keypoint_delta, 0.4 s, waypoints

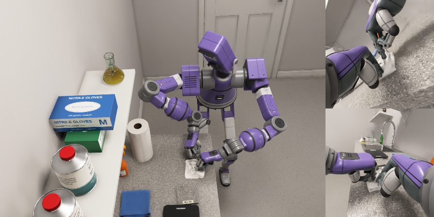R 89 1300 991, 26 82 -51, -57 -30 -77, 0, tips 21 44 80, 18 46 124, 6 44 74, -10 41 67. L 98 1329 946, -44 86 -25, 88 47 7, 0, tips 21 -44 80, 17 -48 125, 6 -44 74, -10 -40 66. Camera 1342, -5 68 73, 100 7 0

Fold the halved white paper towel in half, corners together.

R510524498501500500501500500t500500500i499501500m500500500r500500500 L500501500500500500500500500t501500500i501501499m500500501r500500500
